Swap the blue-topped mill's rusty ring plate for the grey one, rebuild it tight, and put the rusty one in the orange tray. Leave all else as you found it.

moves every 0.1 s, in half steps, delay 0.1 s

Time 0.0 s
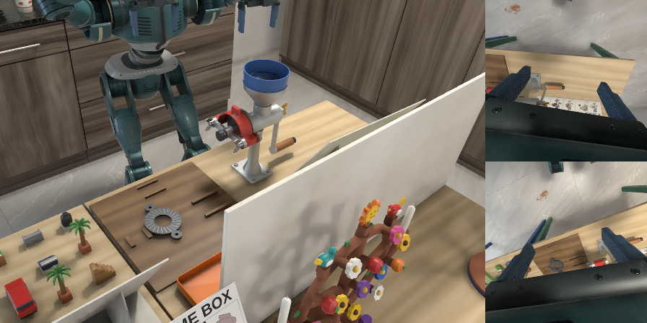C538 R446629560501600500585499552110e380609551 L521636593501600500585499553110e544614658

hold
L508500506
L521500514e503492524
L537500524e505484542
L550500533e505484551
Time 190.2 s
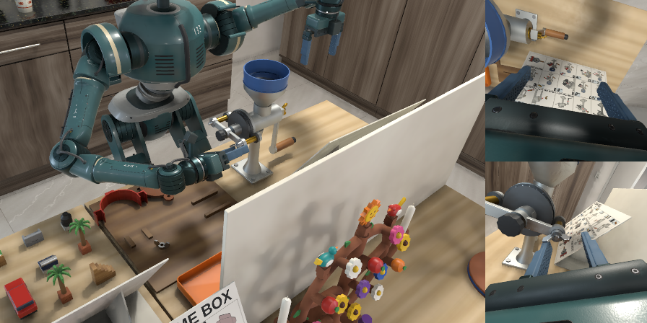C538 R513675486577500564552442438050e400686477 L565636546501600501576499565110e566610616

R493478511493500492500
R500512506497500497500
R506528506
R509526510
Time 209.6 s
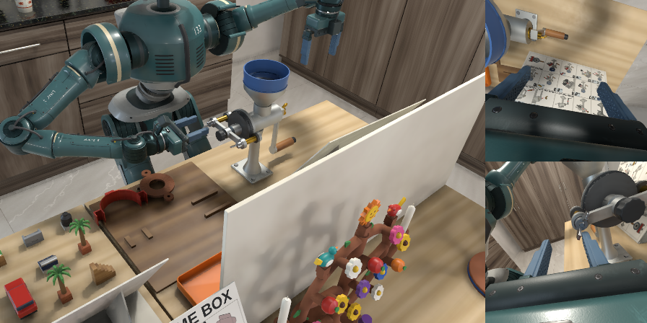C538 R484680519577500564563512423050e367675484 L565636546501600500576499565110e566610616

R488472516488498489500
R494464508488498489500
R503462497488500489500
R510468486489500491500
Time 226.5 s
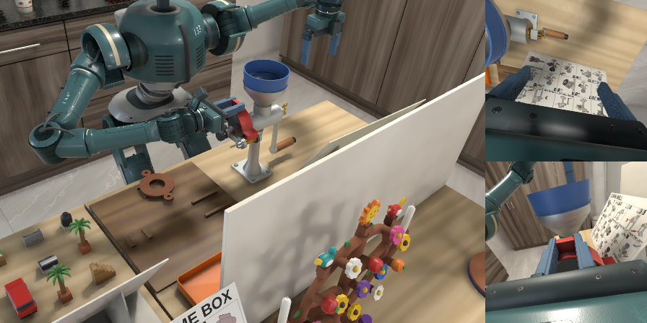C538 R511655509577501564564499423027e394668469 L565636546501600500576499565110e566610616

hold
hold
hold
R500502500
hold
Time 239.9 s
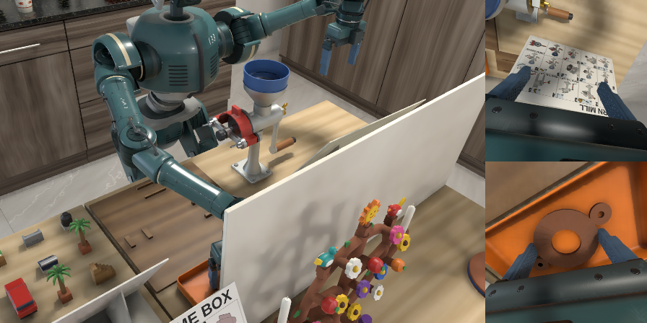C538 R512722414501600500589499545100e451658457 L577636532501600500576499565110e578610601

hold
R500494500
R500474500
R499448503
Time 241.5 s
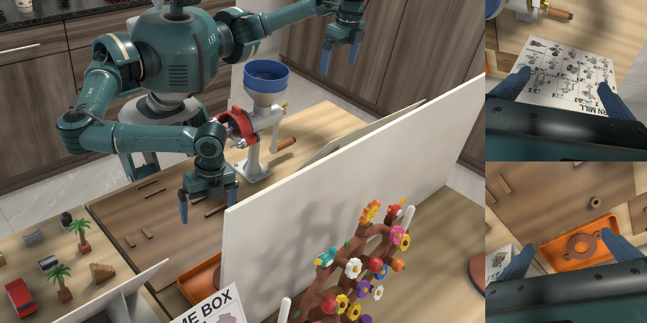C538 R495689436500600500590500545110e421645450 L577636532501600500576499565110e578610601

hold
hold
hold
hold
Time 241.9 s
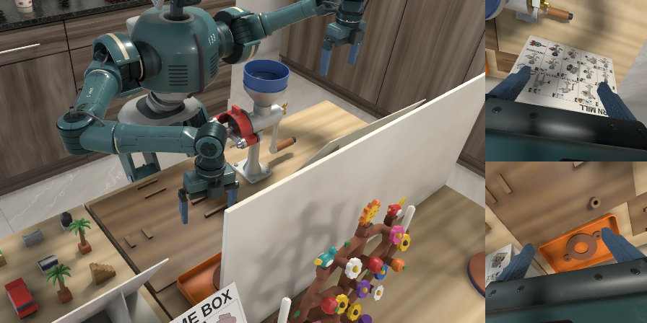C538 R495689436500600500589500545110e422645450 L577636532501600500576499565110e578610601

hold
hold
hold
hold
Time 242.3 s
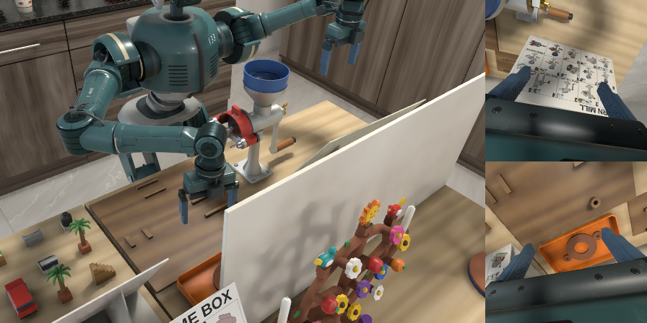C538 R495689436500600500589500545110e422645450 L577636532501600500576499565110e578610601

done
